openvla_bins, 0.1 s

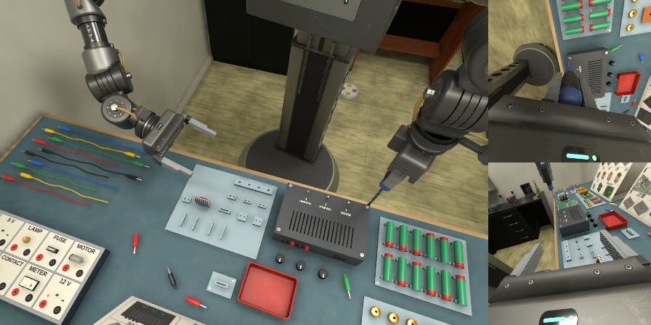R -105 -24 668, 89 46 0, -40 78 -47, 110. L 299 27 557, 2 53 85, -64 66 -39, 29. Base. Camera 719, -2 -53 -85

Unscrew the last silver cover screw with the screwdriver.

128 128 128 128 128 128 255 128 125 124 128 128 128 0 128 128 128
